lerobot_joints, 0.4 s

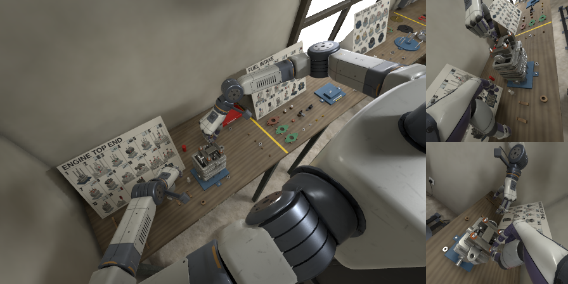R joints 70 18 -96 85 92 -45 -35, 479 73 228, 0 0 -100, -8 100 0, 1, tips 14 35 124, 16 57 126, 7 45 63, -10 42 57, -21 41 52. L joints 19 72 -55 109 72 -29 -20, 417 297 169, 0 0 -100, -67 74 0, 81, tips 15 2 124, 24 -95 125, 6 -95 125, -10 -40 66, -21 -39 59. Torso joints 939. Base. Camera 88 344 950, 44 -31 -84, -58 -82 0
{"right_j1.pos": 69.5, "right_j2.pos": 18.4, "right_j3.pos": -95.6, "right_j4.pos": 85.0, "right_j5.pos": 92.3, "right_j6.pos": -44.5, "right_j7.pos": -35.4, "right_grip.pos": 1, "right_thumb_x.pos": 14.0, "right_thumb_y.pos": 34.9, "right_thumb_z.pos": 123.6, "right_index_x.pos": 15.9, "right_index_y.pos": 57.0, "right_index_z.pos": 125.6, "right_middle_x.pos": 6.9, "right_middle_y.pos": 44.7, "right_middle_z.pos": 62.9, "right_ring_x.pos": -9.7, "right_ring_y.pos": 41.8, "right_ring_z.pos": 56.5, "right_little_x.pos": -21.2, "right_little_y.pos": 40.8, "right_little_z.pos": 51.6, "left_j1.pos": 19.4, "left_j2.pos": 72.0, "left_j3.pos": -55.4, "left_j4.pos": 109.1, "left_j5.pos": 72.4, "left_j6.pos": -29.0, "left_j7.pos": -19.5, "left_grip.pos": 85, "left_thumb_x.pos": 15.0, "left_thumb_y.pos": 1.6, "left_thumb_z.pos": 124.4, "left_index_x.pos": 23.5, "left_index_y.pos": -94.8, "left_index_z.pos": 125.4, "left_middle_x.pos": 6.1, "left_middle_y.pos": -94.9, "left_middle_z.pos": 125.4, "left_ring_x.pos": -10.3, "left_ring_y.pos": -40.3, "left_ring_z.pos": 65.9, "left_little_x.pos": -21.4, "left_little_y.pos": -39.2, "left_little_z.pos": 59.3, "t1.pos": 939.3, "forward.pos": 0.0, "left.pos": 0.0, "turn_left.pos": 0.0}

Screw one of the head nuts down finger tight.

{"right_j1.pos": 66.8, "right_j2.pos": 21.4, "right_j3.pos": -95.7, "right_j4.pos": 98.3, "right_j5.pos": 49.5, "right_j6.pos": -46.0, "right_j7.pos": 27.8, "right_grip.pos": 1, "right_thumb_x.pos": 17.3, "right_thumb_y.pos": 50.5, "right_thumb_z.pos": 118.0, "right_index_x.pos": 18.7, "right_index_y.pos": 39.2, "right_index_z.pos": 119.0, "right_middle_x.pos": 6.9, "right_middle_y.pos": 45.4, "right_middle_z.pos": 62.2, "right_ring_x.pos": -9.7, "right_ring_y.pos": 41.9, "right_ring_z.pos": 56.1, "right_little_x.pos": -21.1, "right_little_y.pos": 41.5, "right_little_z.pos": 51.0, "left_j1.pos": 19.5, "left_j2.pos": 72.3, "left_j3.pos": -55.3, "left_j4.pos": 109.6, "left_j5.pos": 72.2, "left_j6.pos": -29.3, "left_j7.pos": -19.0, "left_grip.pos": 85, "left_thumb_x.pos": 15.1, "left_thumb_y.pos": 1.9, "left_thumb_z.pos": 124.7, "left_index_x.pos": 23.5, "left_index_y.pos": -94.9, "left_index_z.pos": 125.4, "left_middle_x.pos": 6.1, "left_middle_y.pos": -94.7, "left_middle_z.pos": 125.3, "left_ring_x.pos": -10.4, "left_ring_y.pos": -40.3, "left_ring_z.pos": 65.4, "left_little_x.pos": -20.7, "left_little_y.pos": -38.6, "left_little_z.pos": 59.5, "t1.pos": 936.6, "forward.pos": 0.0, "left.pos": 0.1, "turn_left.pos": 0.0}
